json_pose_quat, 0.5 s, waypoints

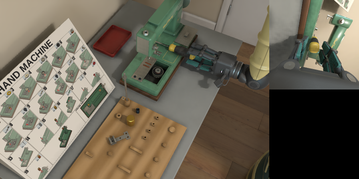R 730 -117 67, 97 -23 -7, 7 -1 100, 46. Base. Camera 727 605 840, 17 -54 -82, -96 -29 -1
{"arm": {"position": [0.730, -0.117, 0.067], "rotation": [0.536, 0.571, 0.456, 0.424], "gripper": 0.046}, "base": [0.000, 0.000, 0.000]}

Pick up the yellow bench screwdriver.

{"arm": {"position": [0.748, -0.121, 0.067], "rotation": [0.535, 0.571, 0.457, 0.423]}}
